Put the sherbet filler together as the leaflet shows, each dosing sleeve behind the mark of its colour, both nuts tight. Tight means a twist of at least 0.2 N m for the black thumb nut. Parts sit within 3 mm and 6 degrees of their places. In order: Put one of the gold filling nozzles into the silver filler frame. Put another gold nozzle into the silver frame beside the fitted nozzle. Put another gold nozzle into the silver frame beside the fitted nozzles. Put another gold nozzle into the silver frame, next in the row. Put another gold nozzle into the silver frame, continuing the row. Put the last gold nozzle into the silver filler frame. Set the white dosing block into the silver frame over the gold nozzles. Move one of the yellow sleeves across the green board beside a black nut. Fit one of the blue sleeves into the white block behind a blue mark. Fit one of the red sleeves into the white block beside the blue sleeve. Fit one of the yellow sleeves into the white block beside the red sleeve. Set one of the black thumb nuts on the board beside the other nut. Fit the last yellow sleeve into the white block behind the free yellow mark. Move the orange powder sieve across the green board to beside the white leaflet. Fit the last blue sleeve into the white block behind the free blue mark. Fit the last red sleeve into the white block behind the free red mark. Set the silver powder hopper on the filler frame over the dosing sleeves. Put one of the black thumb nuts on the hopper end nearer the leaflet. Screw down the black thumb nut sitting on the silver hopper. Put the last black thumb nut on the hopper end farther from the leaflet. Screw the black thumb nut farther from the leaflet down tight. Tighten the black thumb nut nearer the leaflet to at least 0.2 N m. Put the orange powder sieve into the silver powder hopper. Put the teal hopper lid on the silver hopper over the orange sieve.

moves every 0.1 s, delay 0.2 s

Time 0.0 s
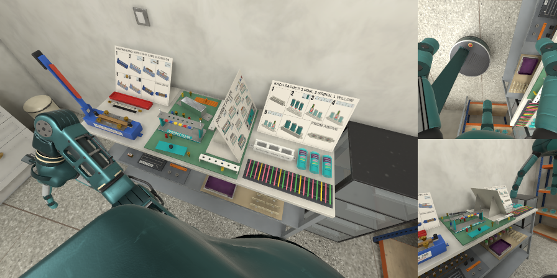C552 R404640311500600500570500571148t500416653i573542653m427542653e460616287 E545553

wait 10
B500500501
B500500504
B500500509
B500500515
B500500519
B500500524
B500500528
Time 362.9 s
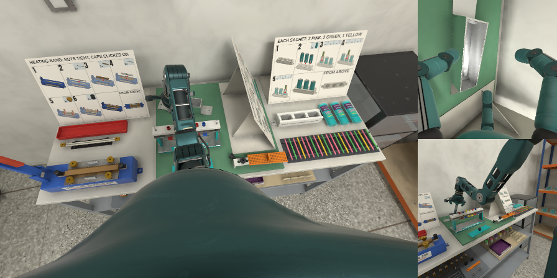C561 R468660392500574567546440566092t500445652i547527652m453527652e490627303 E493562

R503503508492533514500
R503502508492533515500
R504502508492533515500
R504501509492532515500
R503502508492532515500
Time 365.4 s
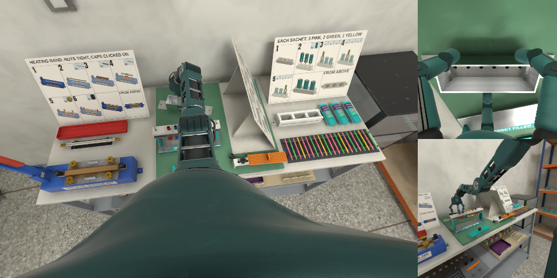C561 R472678401502599514579507439092t500445652i547527652m453527652e493612318 E493562

R500503500
hold
R500500500t500503500i497498500m503499500
Rt500509500i492496500m507496500
Rt500512500i489494500m510494500
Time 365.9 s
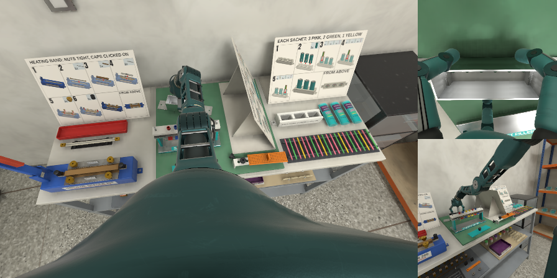C561 R472681401502599514578507438092t500445652i547527652m453527652e493611319 E493562

Rt500512500i489494500m510494500
Rt500512500i490494500m499500500
Rt500501500i498499500m503498500
Rt500505498i491495497m514492497
Rt500511496i483490494m526485493
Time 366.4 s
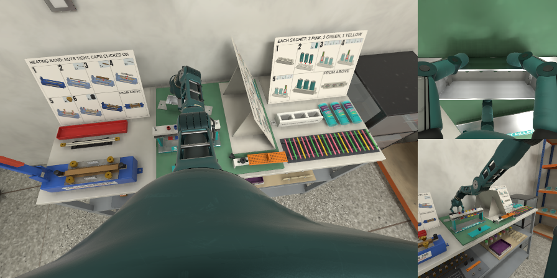C561 R472681401502599514578507438070t500460652i535520652m458524653e493611319 E493562

Rt500516495i478488492m529483491
Ri480489493
Rt500515496i479489493m531482490
Ri481491494
Rt500512497i481492494m531482490
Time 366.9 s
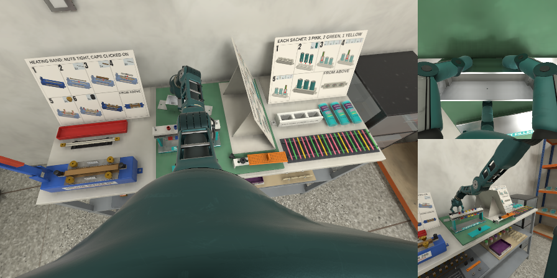C561 R472682401502599514579507438061t500466650i530517650m458524652e493611319 E493562

R500499500i483493494
R500494500i483494494
R500487500i482495494
R500482501i482495494
R500481500i482496494
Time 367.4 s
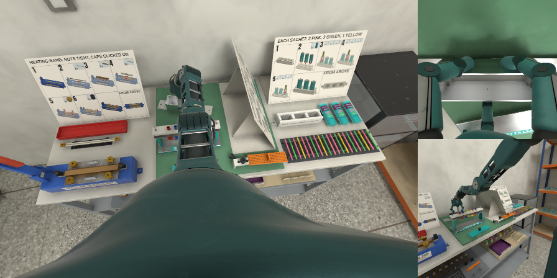C561 R472680401502599513579507438058t500468650i528516650m458524653e493611318 E493562

R500481500t500511496i483490493
R500483500
R500489500
hold
hold
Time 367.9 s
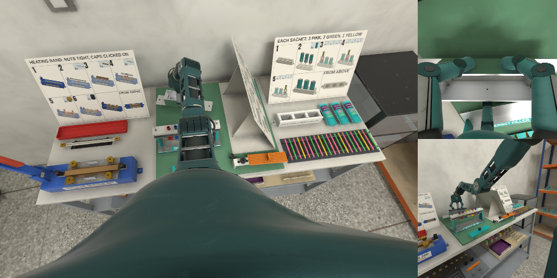C561 R472672401502599514578507438058t500469650i527515650m457525653e493613317 E493562

hold
R500496500
R500490500e500490501
R500481500e500481501
R500475500e500476501
R500475499e500478500
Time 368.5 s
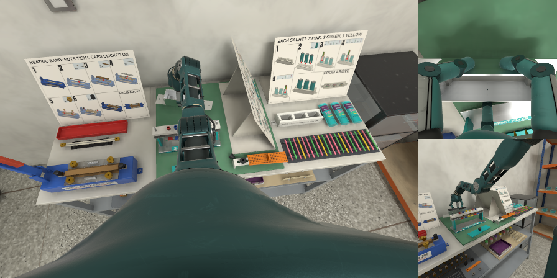C561 R472671401502599514578507438057t500469650i526515650m457525653e493613317 E493562

R500477499e500478500
R500484499e500481500
Re500490501
hold
hold
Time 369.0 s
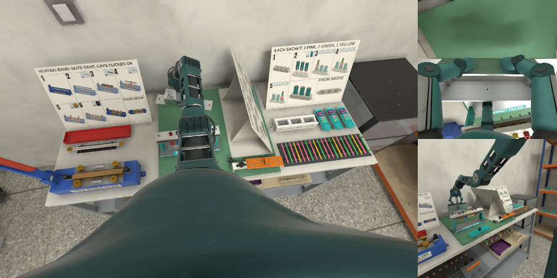C561 R472671401502599514578507438057t500469650i526515650m457525653e493613317 E493562

hold
hold
R501493491499498500500
R503487481499495500500
R505481470498493500500
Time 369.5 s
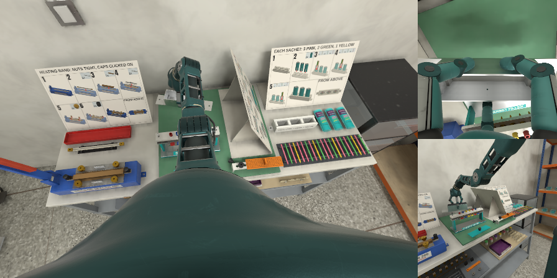C561 R472672401502599514578507438057t500469650i526515650m457525653e493613317 E493562

R507477464498493500500
R507475461498493499500
R507476459497492499500
R506477459497492499500
R506478459497492500500
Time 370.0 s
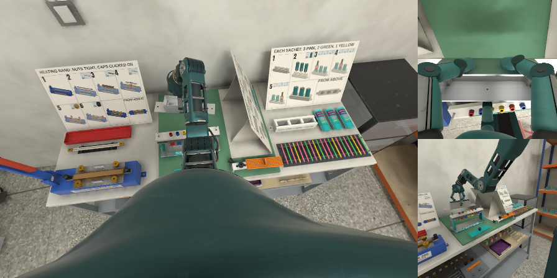C561 R475662385501599512585505448057t500469650i526515650m457525653e496624307 E493562

R505480458498493500500
R504485458498493500500
R504494462498494501500
R503503470498496501500
R502511482498498500500
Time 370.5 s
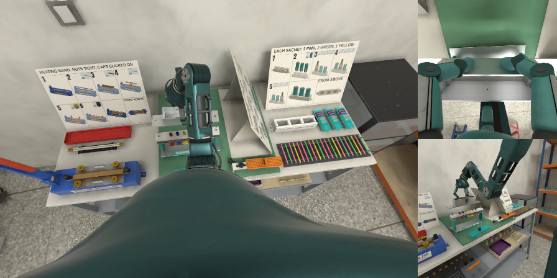C561 R477653366500599510591504459056t500470650i526515650m457525653e498632297 E493562

R501513493
R500509498
hold
R500500500
hold
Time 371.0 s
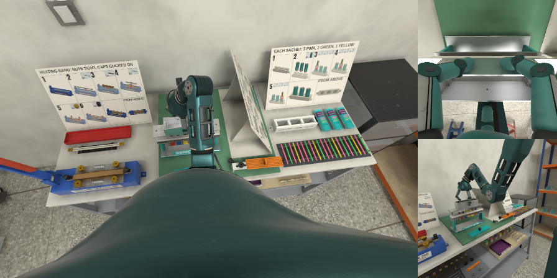C561 R478657357499600508593504463056t500470650i526515650m457525653e499636290 E493562

hold
R500500499498499500500
R500503499497499500500
R500504500497499499500
R500505500
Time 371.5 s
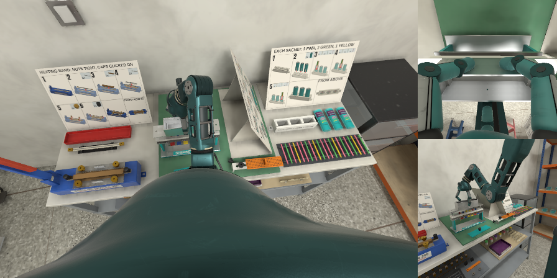C561 R478658357499600506593503463056t500470650i526515650m457525653e499636291 E493562

R500504499
R500505499499500500500
R500504499
R500504500
R500504499
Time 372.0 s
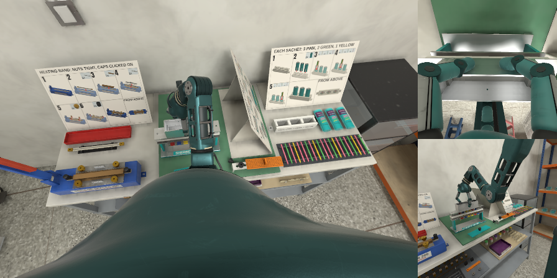C561 R479661357500600504593501464056t500470650i525515650m457525653e499636291 E493562

R500504500
R501504500
R501504500
R500503499
R500499500
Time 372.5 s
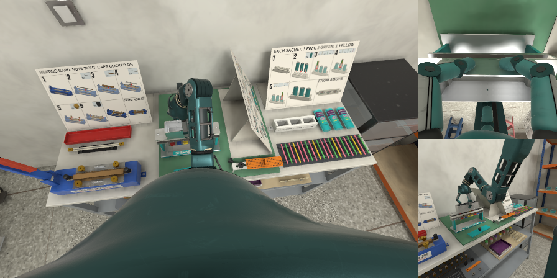C561 R479663357500600504593501464056t500470650i525514650m457525653e499636290 E493562

hold
hold
hold
hold
hold
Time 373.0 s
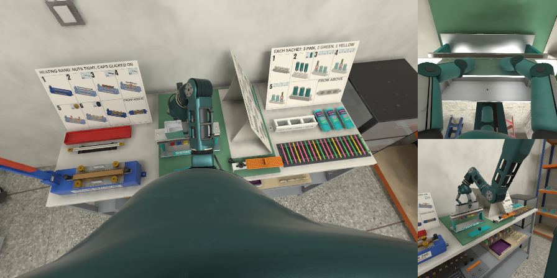C561 R479663357500600504593501464055t500470649i525514650m457525653e499636290 E493562

R500500499
hold
R500501500
R500501501
R500502501
hold
R499502501
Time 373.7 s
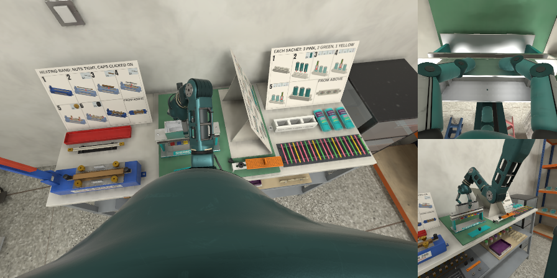C561 R479663357500600504593501464055t500470649i525514650m457525653e499636290 E493562

R499502500
R499502499
hold
hold
R500502500
hold
hold
R500499500
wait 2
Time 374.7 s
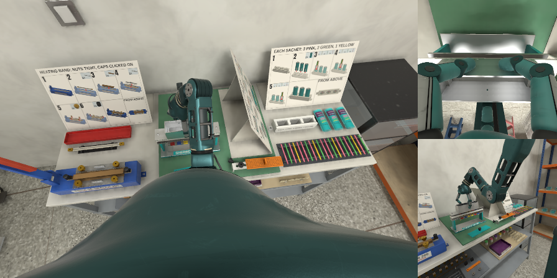C561 R478663357500600504593501464055t500471649i524514649m456525653e499636290 E493562

hold
hold
R500500500t500508497i487493494m532481490
R500502500t500499500i496498498m523486494
R500502500t500485503i512507503m508496499
R500502500t500476503i522512503m498501500
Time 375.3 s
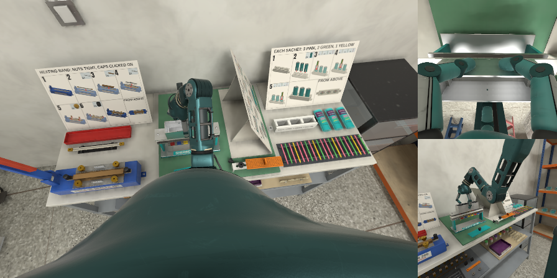C561 R478663357500600504593501464055t500471649i524514650m456525653e499636290 E493562

Rt500476503i523513503m496502500
Ri519511500m495503500
Rt500495500i507504500m496503500
Ri501500500m498501500
Rt500501500m500500499
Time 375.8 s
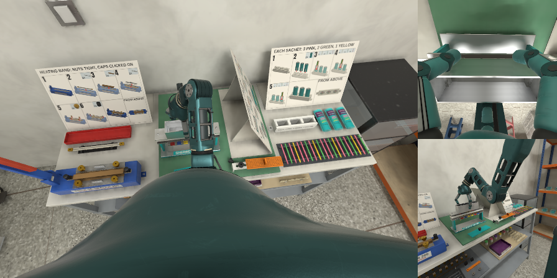C561 R479664357500600504593501464091t500445653i547527653m454527653e499636290 E493562

Rt500501500i498499500m501500500
hold
hold
R500498500
R500490499
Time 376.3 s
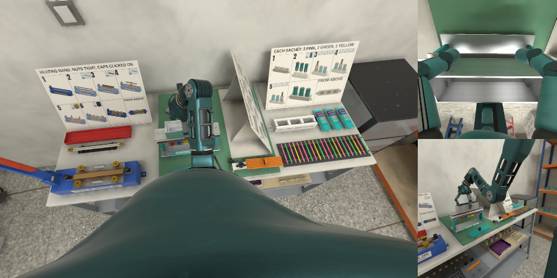C561 R479664357500600504593501464093t500445653i547527653m453527653e499637290 E493562

R499483499
R500479500
R500481500
R500488500
R500496500500500500500
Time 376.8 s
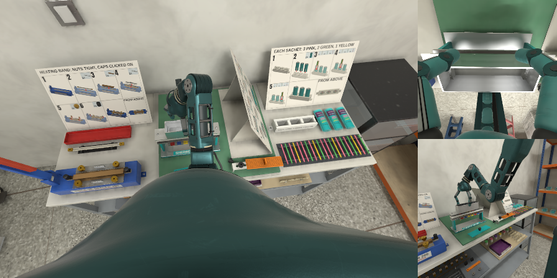C561 R478657357500600504593501464093t500445653i547527653m453527653e499635292 E493562

hold
hold
R507495494502501500500
R516489487504503501500t500502500i498499500m502499500
R525487477506505502500t500508500i493496500m507496500
R533489470507506502500t500512500i490494500m510494500
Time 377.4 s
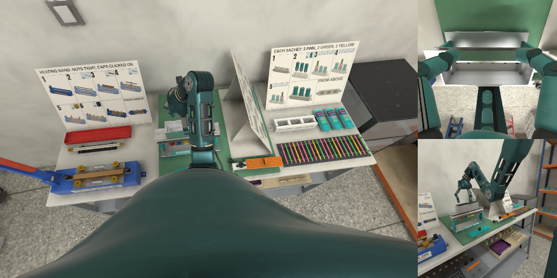C561 R480654355500600506593502463092t500445653i547527653m453527653e499635293 E493562

R538495466507506502500t500512500i490494500m510494500
R541502467506506502500t500512500i490494500m510494500
R542512470503506500500t500512500i489494500m511494500
R542520473501506498500t500512500i489494500m511494500
R541526476498505497500t500503499i496498499m504498499
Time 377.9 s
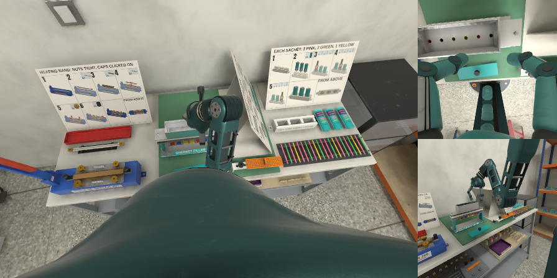C561 R498651341497598518588511454063t500461653i535520653m465520653e506642278 E493562

R541530478497504496500t500510497i488493496m512493496
R540533480496504495500t500502500i497498500m503498500
R540534481497505495500t500507499i492496498m508496498
R539534483497505496500t500498502i502501502m498501502
R537534484498505497500t500499501
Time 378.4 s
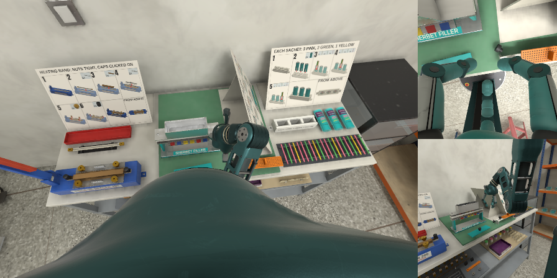C561 R520666329504599515585504447037t500473652i523513651m477513651e508646263 E493562

R533532488498505498500
R526529492499504499500t500499500
R516523497
R507518500499501499500
R502510501
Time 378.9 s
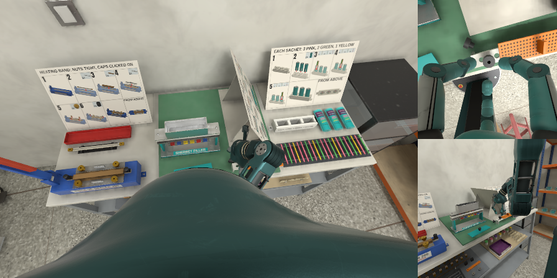C561 R536682323508599512580501440040t500472653i525514653m475514653e508646257 E493562

hold
hold
hold
R498505500
R497510500500501500500
R497512500
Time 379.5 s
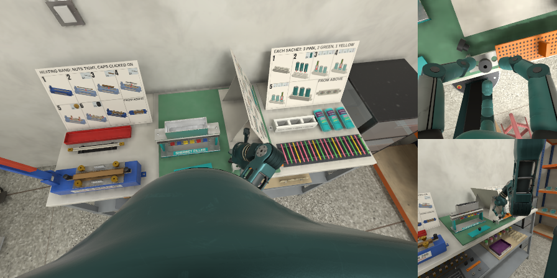C561 R537685323509599511580500440040t500471653i525514653m475514653e507646256 E493562

R499510500
R500506500
hold
hold
Rt500503500i497499500m503499500
